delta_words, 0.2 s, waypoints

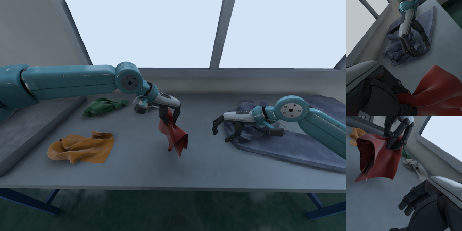R 197 365 308, -27 96 -9, -71 -13 69, 36, tips 15 21 124, 21 73 126, 4 73 125. L -6 310 328, 6 100 -2, -90 4 -44, 1, tips 16 -34 124, 22 -49 125, 5 -51 125. Base. Head 0 40. Camera 466, 0 64 77, 100 0 0

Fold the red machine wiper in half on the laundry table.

R up 3 away 8 tipnear 3 cw 4 tipleft 6 open 3t500499500i500501500m500501500 L left 3 up 6 away 8 tipnear 1 ccw 7 tipright 1 close 1t503469487i496520490m500508496 B500500500
